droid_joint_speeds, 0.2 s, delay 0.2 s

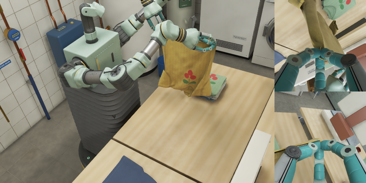R joints 106 5 -69 77 82 -73 141, 640 157 1210, 70 57 -42, 68 -72 15, 0, tips 0 -6 147, 7 4 145, -7 1 148. L joints 136 40 -73 116 -117 135 116, 373 166 1213, 52 -4 -86, 11 99 2, 0, tips 0 9 148, 7 -4 148, -7 -5 148. Torso joints 254. Base. Camera 1013 -897 1900, -47 59 -65, 83 56 -9

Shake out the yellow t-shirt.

[-0.09, 0.12, -0.05, 0.13, 0.13, -0.10, 0.06, 0.76, 0.000, 0.000, 0.000, 0.000, 0.000, 0.000, 0.000, 0.000, 0.000, -0.25, -0.15, 0.06, 0.11, 0.01, -0.08, 0.28, 0.72, 0.000, 0.000, 0.000, 0.000, 0.000, 0.000, 0.000, 0.000, 0.000, 0.000, 0.000, 0.000, 0.00]
